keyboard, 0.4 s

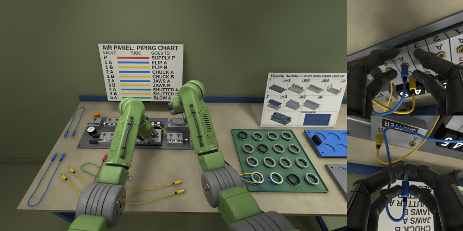R 19 575 604, -18 82 55, -95 -1 -30, 0, tips 19 -7 146, 18 5 146, -18 11 146, -18 -12 147. L -127 667 496, 10 97 21, -91 0 42, 22, tips 18 19 147, 18 -19 146, -18 -19 146, -18 19 146. Base. Head 0 46. Camera 744, 0 72 70, 100 0 0

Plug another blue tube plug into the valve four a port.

R> a8 f10 w18 k2 e1 l1 L> a10 r17 s17 i1 l1
